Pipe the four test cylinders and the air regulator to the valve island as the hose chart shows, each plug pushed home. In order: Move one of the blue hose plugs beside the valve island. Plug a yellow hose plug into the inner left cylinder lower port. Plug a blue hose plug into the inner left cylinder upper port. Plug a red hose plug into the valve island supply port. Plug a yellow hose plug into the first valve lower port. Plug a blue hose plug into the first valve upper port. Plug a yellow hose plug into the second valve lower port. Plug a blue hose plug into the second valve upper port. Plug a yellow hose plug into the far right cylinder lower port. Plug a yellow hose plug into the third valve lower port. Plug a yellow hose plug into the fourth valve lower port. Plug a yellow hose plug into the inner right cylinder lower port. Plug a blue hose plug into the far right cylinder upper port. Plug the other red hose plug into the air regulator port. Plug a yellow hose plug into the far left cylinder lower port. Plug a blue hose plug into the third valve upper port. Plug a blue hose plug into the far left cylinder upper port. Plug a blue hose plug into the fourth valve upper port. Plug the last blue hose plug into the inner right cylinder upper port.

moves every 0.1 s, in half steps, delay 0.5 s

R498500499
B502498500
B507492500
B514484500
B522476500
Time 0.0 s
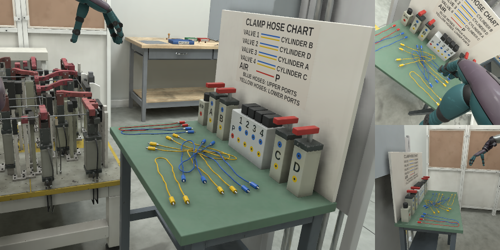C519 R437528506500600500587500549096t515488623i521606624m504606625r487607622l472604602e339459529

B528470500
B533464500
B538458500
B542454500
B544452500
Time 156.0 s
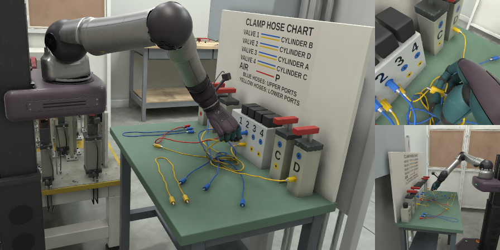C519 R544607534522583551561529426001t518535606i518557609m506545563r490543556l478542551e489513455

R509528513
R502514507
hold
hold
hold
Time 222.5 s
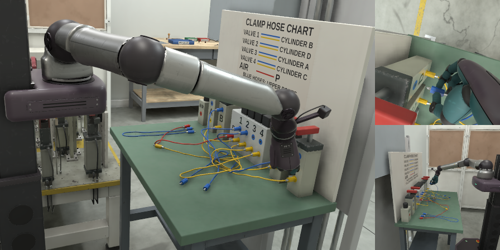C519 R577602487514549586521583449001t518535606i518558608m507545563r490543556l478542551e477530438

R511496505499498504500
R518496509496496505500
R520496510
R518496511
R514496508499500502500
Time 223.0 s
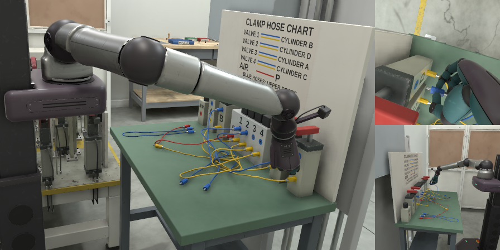C519 R577602487515549586521583449001t518535606i519557608m507545561r490544555l478542550e477530438

R512496508
R511496505
R509496507
Rt502513493i503485489m500500501r500499500
Rt503516491i504483487
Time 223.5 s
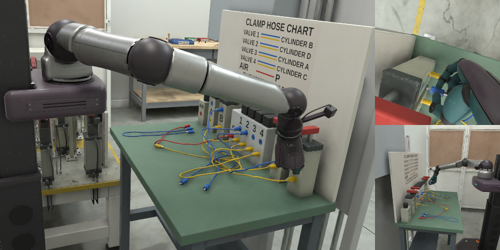C519 R580602489512551585520583448001t518535606i519557608m507545562r490544556l478542550e481530442

Rt503519489i504480485
Rt504522487i505479483
Rt504524484i506477480
Rt504526483i506475479
R501496504507502506500
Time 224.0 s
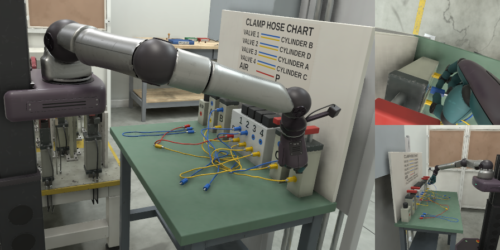C519 R582602489512551585519583448001t517535606i519557608m507545562r490543556l478542550e484531444

R501496504515504513500
R501496504523508521500
R503496505527510524500
R507496506522508519500
R510496507
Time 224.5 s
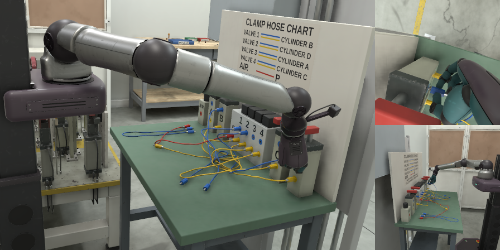C519 R582601490512551585520583448001t517535606i518558608m507545562r490543556l478542550e484531444

R516496511507502504500
R520494512
R523494513
R525494513
R525494513t507524482i506475479
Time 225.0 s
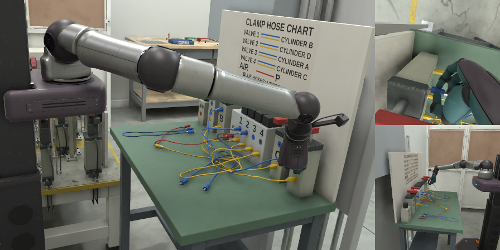C519 R583601490510540591506591460001t517535606i518558608m507545562r490543556l478542550e487536448

R520494512
hold
hold
R505494504t508521485i506476481
R498494499t504510494i503487493
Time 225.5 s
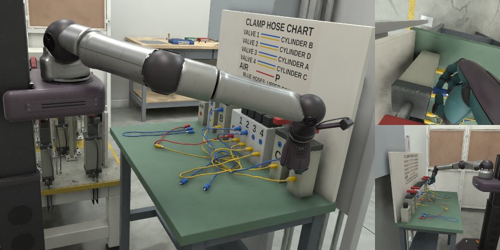C519 R585601491510538592504592461000t513536605i518559609m507545562r490543556l478542550e489537451

R496494499t500499500i500499500
R496494499t499497500i499502500
R495492495t499495500i498504499
R489490489t501491501i498507498m500499504r500499502l500499501
R480484467t504494501m500498507r500498506l500498505
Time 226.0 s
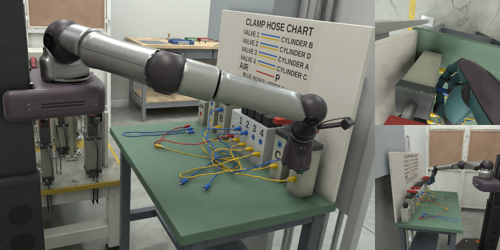C519 R585601491510538592504592461000t512537605i518559609m507545562r490543556l478542550e490538452

R466478451t504496501i499503499m500498507r500500505l500498504
R441472450496498499500t504499501m500500506r500499503l500500505
R416468466492498498500i500499500m500501505r500500502l501499504
R406474517487496496500r500500502l501499504
R406482569481494493500i500499500r500500502
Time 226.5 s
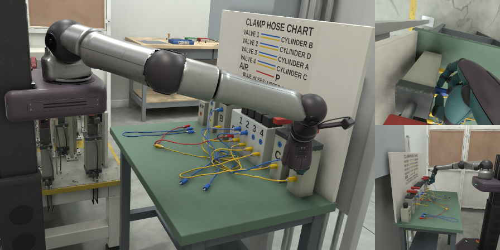C519 R585600490510538592505592462009t512530605i517565608m507544565r490542557l478541551e488537449

R415490611477492492500r500500502e469424479
R424496630474492489500r500500502e495418505
R429496636474490489500r500500502e510414524
R430498638475490487500m500500501
R430498638475490487500r500499501
